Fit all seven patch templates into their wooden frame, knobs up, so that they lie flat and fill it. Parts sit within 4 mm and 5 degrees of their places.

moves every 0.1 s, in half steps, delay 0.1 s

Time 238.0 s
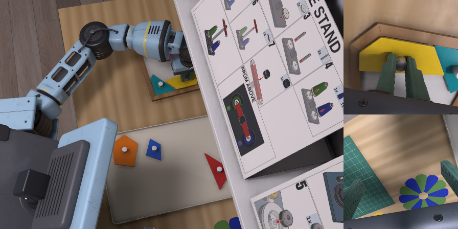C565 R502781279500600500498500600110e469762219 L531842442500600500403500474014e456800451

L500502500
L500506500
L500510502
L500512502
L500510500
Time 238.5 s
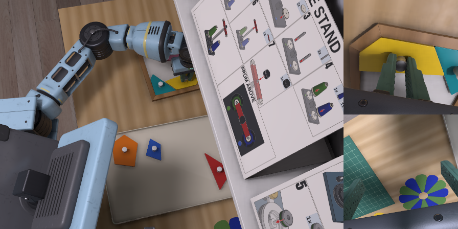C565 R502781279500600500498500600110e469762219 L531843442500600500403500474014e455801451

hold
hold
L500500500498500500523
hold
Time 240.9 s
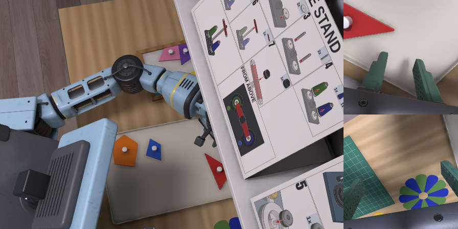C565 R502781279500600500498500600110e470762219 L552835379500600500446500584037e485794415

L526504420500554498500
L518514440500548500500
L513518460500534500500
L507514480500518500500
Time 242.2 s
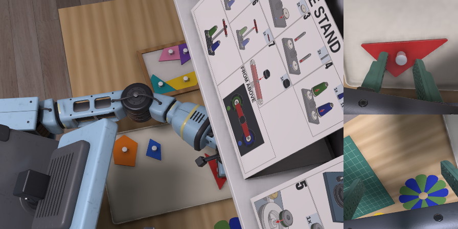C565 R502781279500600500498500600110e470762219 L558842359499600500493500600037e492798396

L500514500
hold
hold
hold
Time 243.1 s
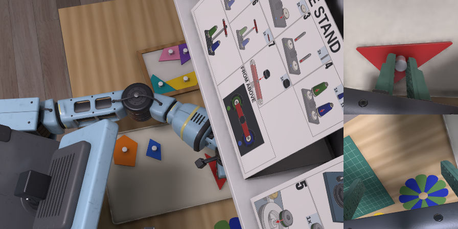C565 R502781279500600500498500600110e470762219 L558845359500600500493500600015e492799396

hold
L500488500
L500468500
L497450505500496498500
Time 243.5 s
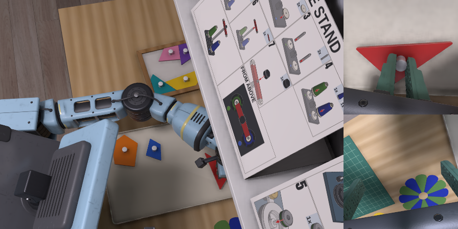C565 R502781279500600500498500600110e470762219 L558844359500600500493500600014e492799396

L489444515500488500500
L480454536500474500500
L469476557500458500500
L459492576498446500500e473494593
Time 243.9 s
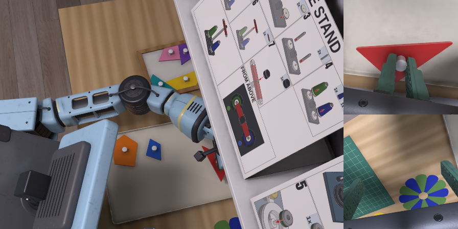C565 R502781279500600500498500600110e470762219 L555833364500600500479500598014e490794400

L453498587498440500500e461496602
L449500595500438502500e452500600
L447502597500438502500e450504592
L448498599500438502500e444504590
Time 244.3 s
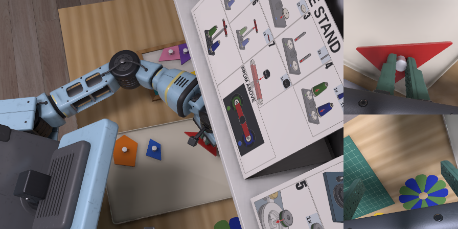C565 R502781279500600500498500600110e470762219 L546833381501600500443500582014e482793421

L446500600500440502500e440506583
L446500600500440502500e434510578
L446498600500438500500e431510572
L445502598500438500500e429510564
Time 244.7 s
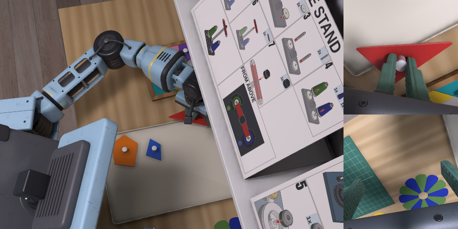C565 R502780279500600500498500600110e469762219 L533833405500600500410500543014e469795439

L445502598500438500500
L445502598500440502500
L446498600500440502500
L447500597500438500500
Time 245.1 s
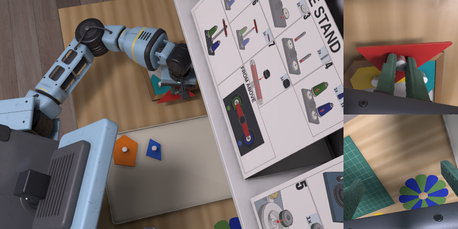C565 R502781279500600500498500600110e470762219 L521833426500600500400500498014e453797452

L447500595500438500500
L447500595500440500500
L449498595500440500500
L453500586500440502500
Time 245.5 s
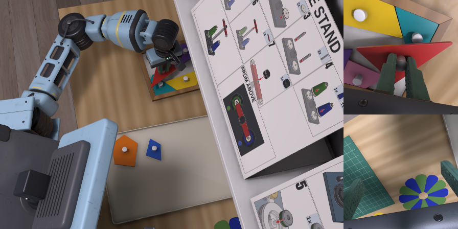C565 R502781279500600500498500600110e470762219 L509833447501600500412500453014e438801460

L462504571500442502500
L471516552500452500500
L481534533500466500500
L490540519502482500500
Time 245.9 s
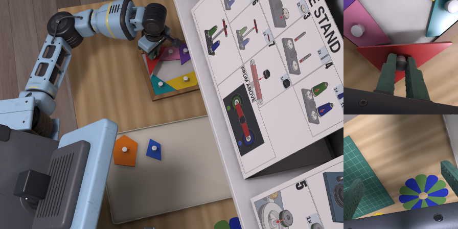C565 R502781279500600500498500600110e470762219 L501835461500600499437500422014e429804463

L498534507502494500500
L500522500
hold
hold
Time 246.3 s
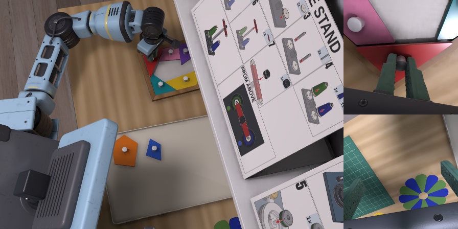C565 R502781279500600500498500600110e470762219 L500842463500600500441500419014e426806464

hold
L500502500
L498506500
L498512500
L500514500
L500510500
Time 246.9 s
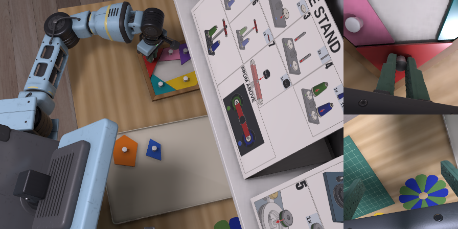C565 R502781279500600500498500600110e470762219 L500843463500600500441500419014e425807464

hold
hold
L500502500500500500523
hold
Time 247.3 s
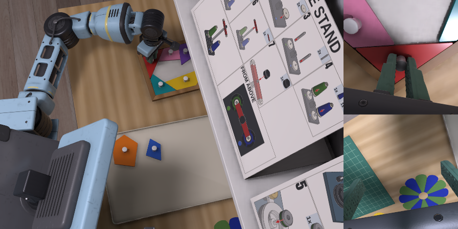C565 R502781279500600500498500600110e470762219 L500844463500600500441500419014e425807464

hold
hold
hold
hold
L498486500
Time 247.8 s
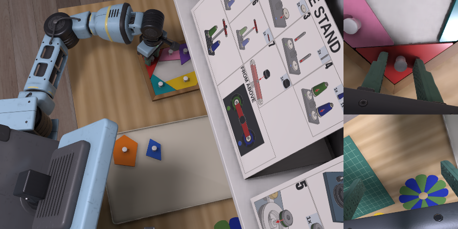C565 R502781279500600500498500600110e470762219 L500844463500600500441500419037e425807464

L498464500
L501454494500506500500
Re500500500 L501458485500514500500e512484497
L503472470500528500500e510486498
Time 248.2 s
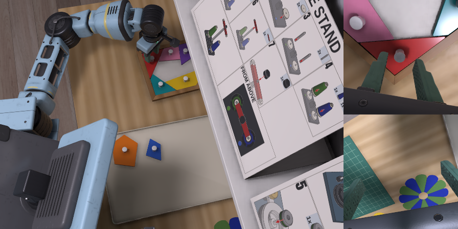C565 R502781279500600500498500600110e470762219 L500837462501600500438500421037e426806464

L503486452500546500500e510492498
L502498434500560500500e512496497
L503502421500566500500e514494497
L503502417500566500500
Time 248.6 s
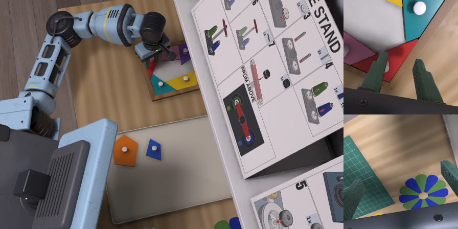C565 R502781279500600500498500600110e470762219 L500835450501600500414501449037e428804463

L502500415499566502500
L502500415499566502500
L504500415500566500500
L504500415500566500500
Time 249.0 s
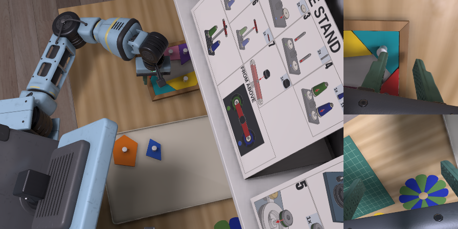C565 R502781279500600500498500600110e470762219 L501835432500600500400500497037e433803462

L504498415498566500500e537484483
L504498417498566500500e539480482
L504500417500566500500
L504502415500566500500
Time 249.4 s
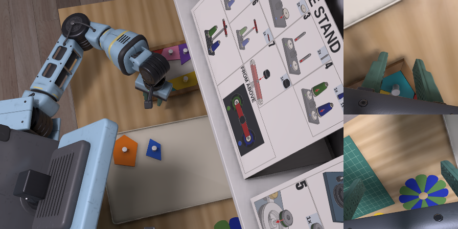C565 R502780279500600500498500600110e470762219 L502834413500600500411500545037e442799459

L502502413498566500500
L504498415498566500500
L503500417500566500500e551486465
L503500419500566500500e549484463
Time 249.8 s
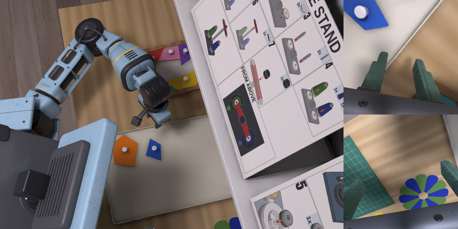C565 R502781279500600500498500600110e470762219 L503835395500600500444500583037e453797452

L502500425498566500500e546486462
L503504436498562500500
L502514450500554500500
L503520468500540500500
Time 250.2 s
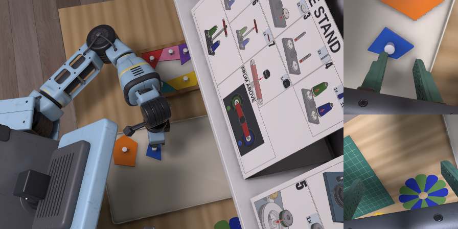C565 R502780279500600500498500600110e469762219 L504835379500600500489500599037e463794444

L502516483500524500500
L500510492500510500500
hold
hold
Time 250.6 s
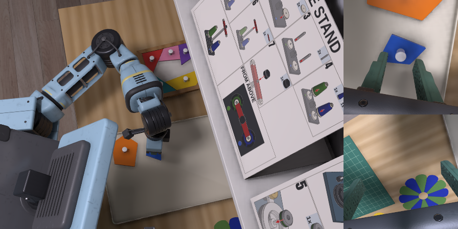C565 R502781279500600500498500600110e470762219 L504838376500600500505500600037e467796442

hold
L500516502
L499532502
L499534502
L500526500
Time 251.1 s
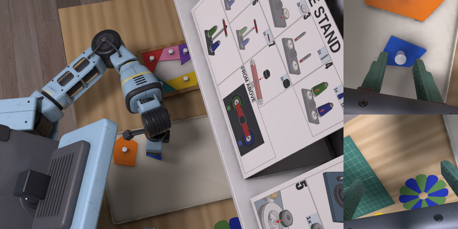C565 R502781279500600500498500600110e470762219 L504842376500600500504500600037e467798442

hold
L500504500
L500500500
hold
L500500500498500500463
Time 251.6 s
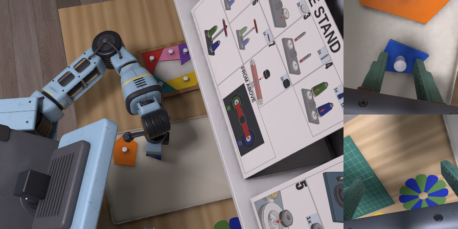C565 R502781279500600500498500600110e470762219 L504845376500600500504500600037e467799442

hold
hold
hold
L500496500
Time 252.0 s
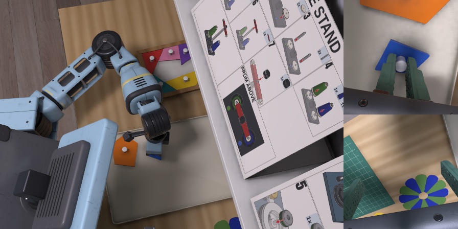C565 R502781279500600500498500600110e470762219 L504845376499600499504501600015e466800443

L500478500
L502458501
L504446509502492500500e496472499
L509446520502478500500e488472503
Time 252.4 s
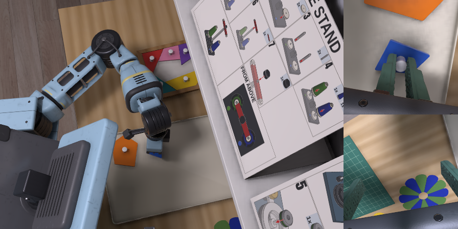C565 R502781279500600500498500600110e470762219 L504841376500600499504501600014e466798442

L517464543500460500500e479484515
L524486566500444500500
L532494583500436500500
L532500591500434500500
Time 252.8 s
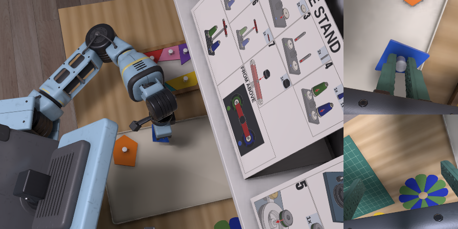C565 R502780279500600500498500600110e469762219 L509832387500600500471500596014e462794445

L537498594500432500500
L538500596502432500500
L538500596502432500500e479500513
L536500598502432500500e479498513
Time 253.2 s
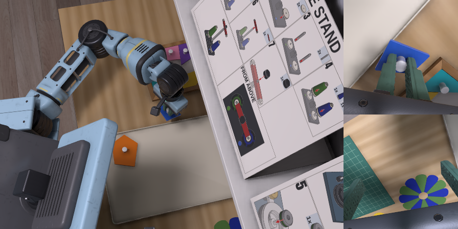C565 R502781279500600500498500600110e470762219 L516832408499600500427500569014e456797450

L536498596500432500500
L537498594502432500500
L538500596502432500500
L537500594501432498500
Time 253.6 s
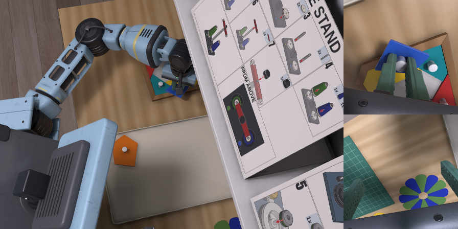C565 R502781279500600500498500600110e470762219 L524832429499600500403499523014e453797452

L537502592501432498500
L536502588502432500500e519492483
L530504575502436500500e521488483
L526508557502440500500
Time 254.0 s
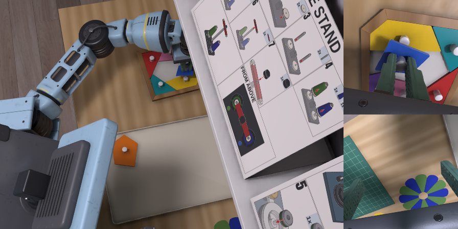C565 R502781279500600500498500600110e470762219 L531832449500600499404499472014e456797450

L518524541502454500500
L512540524501472498500
L505542511500486498500
L503530503500496500500
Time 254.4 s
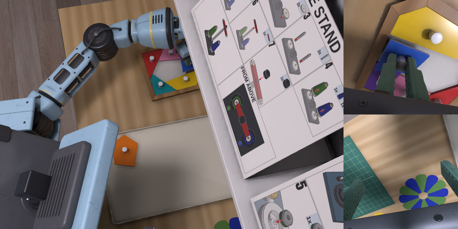C565 R502780279500600500498500600110e470763219 L534839457500600500416500445014e459798448

L500514498
L500504498
hold
hold
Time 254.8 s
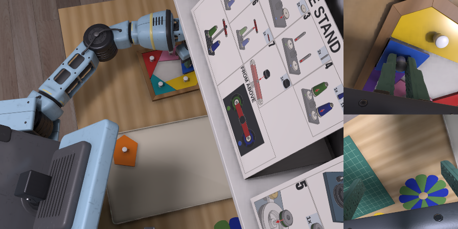C565 R502781279500600500498500600110e470763219 L534842457500600500417500444014e459799449

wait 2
L501504498
L501508498
L502512500
L500514500
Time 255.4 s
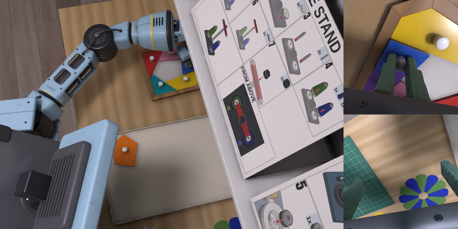C565 R502781279500600500498500600110e470763219 L535842457500600500417500445014e459800449

hold
hold
L500502500
hold
L500502500500500500523
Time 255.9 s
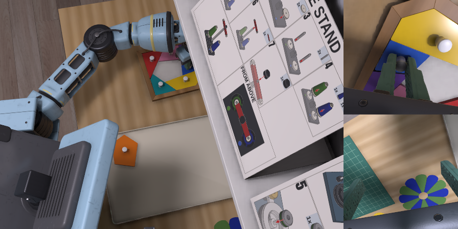C565 R502781279500600500498500600110e470763219 L535844457500600500417500445014e459801449

hold
hold
hold
L500496500
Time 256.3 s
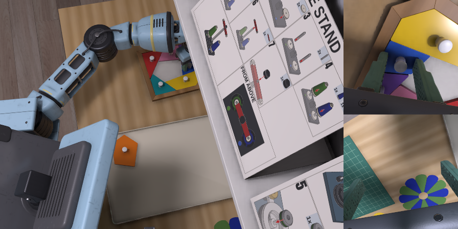C565 R502781279500600500498500600110e470763219 L535844457500600500417500445037e459801449

L500476500
L500456500
L494452491500506500500
L485464479500514500500
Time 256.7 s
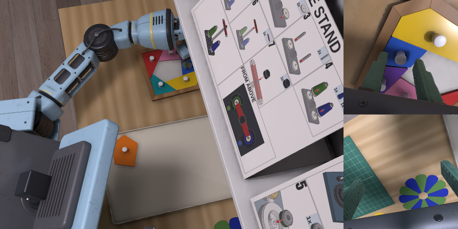C565 R502781279500600500498500600110e470763219 L535838457500600500416500445037e459799448

L472480460500524500500
L459494442500534500500e461498526
L449500424500540500500
L441500411498544500500
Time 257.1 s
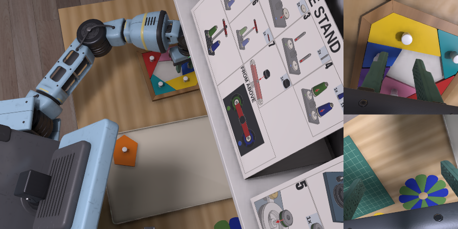C565 R502780279500600500498500600110e470762219 L528834447500600500407501463037e454798452

L439502408499544502500
L439500408499544502500
L437500408498544500500
L437502408498544500500e485496506
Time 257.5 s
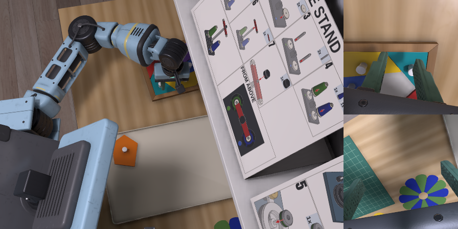C565 R502781279500600500498500600110e470762219 L516834429500600500400500492037e447799456

L439502408499544502500
L438500406499544502500
L438500406498544500500
L439500408498544500500
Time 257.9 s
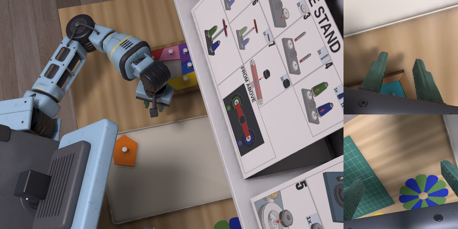C565 R502781279500600500498500600110e470762219 L502835407500600500404500528037e445799457

L439502408499544502500e525484484
L439502410500544502500e532478478
L442500415500542500500
L448502422498542500500
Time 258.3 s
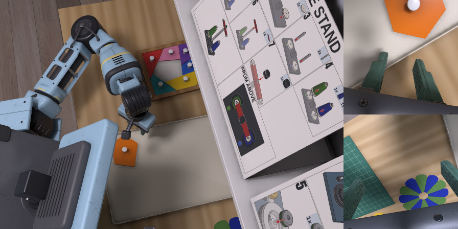C565 R502781279500600500498500600110e470762219 L489835387501600501418500558037e450796454

L458512436499540502500
L470518454499532502500
L481518472499520502500
L490512486498510500500
